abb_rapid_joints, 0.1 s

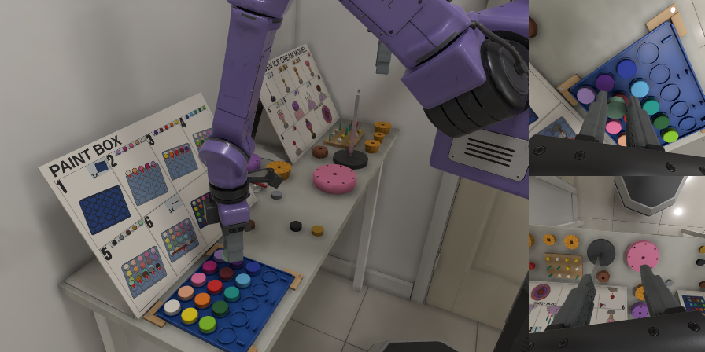R joints 137 43 63 122 -29 -96 67, 385 -127 1089, 0 0 -100, -50 87 0, 60. L joints 140 21 -20 121 -4 -17 43, 367 404 843, 0 0 -100, -87 50 0, 27. Torso joints 765. Base. Camera -70 778 1335, 60 -63 -50, -73 -69 0
T_ROB_R: MoveAbsJ [137.2,43.4,62.7,122.3,-28.9,-95.8,66.9], vmax, fine, tool0;
T_ROB_R: g_MoveTo 59.7;
T_ROB_L: MoveAbsJ [140.4,21.3,-20.3,121.3,-4.2,-17.1,43.5], vmax, fine, tool0;
T_ROB_L: g_MoveTo 26.6;
Set_torso [764.8];
Set_base [0.0,0.0,0.0];

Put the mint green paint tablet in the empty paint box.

T_ROB_L: MoveAbsJ [144.9,27.2,-28.9,123.3,-8.2,-15.9,37.2], vmax, fine, tool0;
T_ROB_L: g_MoveTo 22.0;
Set_base [0.0,-0.1,0.0];
